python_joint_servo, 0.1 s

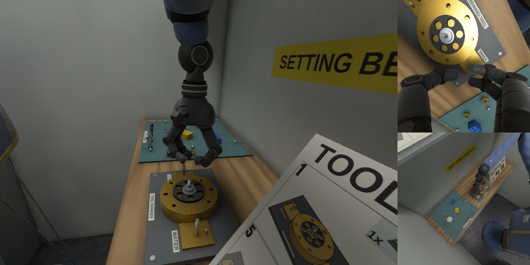R joints 126 48 -127 128 -69 13 46, 604 -282 77, 0 -1 -100, -48 88 0, 18, tips 0 -21 157, 15 20 159, -15 20 160. Torso joints 617. Camera 394 -649 328, 49 79 -37, 86 -51 5
arm.servo_j([2.197, 0.839, -2.219, 2.229, -1.212, 0.222, 0.798])
arm.gripper.move(0.018)
arm.move_thumb(0.000, -0.021, 0.157)
arm.move_index(0.015, 0.020, 0.159)
arm.move_middle(-0.015, 0.020, 0.160)
torso.move(0.617)

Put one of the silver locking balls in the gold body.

arm.servo_j([2.150, 0.750, -2.183, 2.175, -1.179, 0.222, 0.853])
arm.gripper.move(0.017)
arm.move_thumb(0.000, -0.020, 0.157)
arm.move_index(0.015, 0.018, 0.159)
arm.move_middle(-0.015, 0.018, 0.160)
torso.move(0.618)
